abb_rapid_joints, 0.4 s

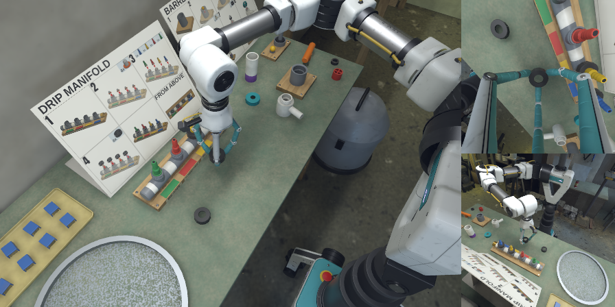R joints 99 28 -93 95 -87 89 -55, 515 -16 89, 0 0 -100, 54 -84 0, 37, tips 0 -24 199, 22 14 199, -21 13 199. Torso joints 279. Base. Camera 223 403 827, 29 -49 -82, -85 -52 1
MoveAbsJ [99.5,27.9,-92.9,95.2,-87.0,88.7,-55.3], vmax, fine, tool0;
g_MoveTo 37.3;
Set_thumb [0.0,-24.1,198.8];
Set_index [22.3,13.5,199.0];
Set_middle [-21.4,12.9,199.3];
Set_torso [278.5];
Set_base [0.0,0.0,0.0];

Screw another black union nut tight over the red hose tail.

MoveAbsJ [103.0,19.0,-90.2,74.8,-84.2,93.9,-123.9], vmax, fine, tool0;
g_MoveTo 22.7;
Set_thumb [0.0,-11.9,195.5];
Set_index [6.2,3.9,194.3];
Set_middle [-4.4,3.1,193.8];
Set_base [0.1,0.1,0.0];
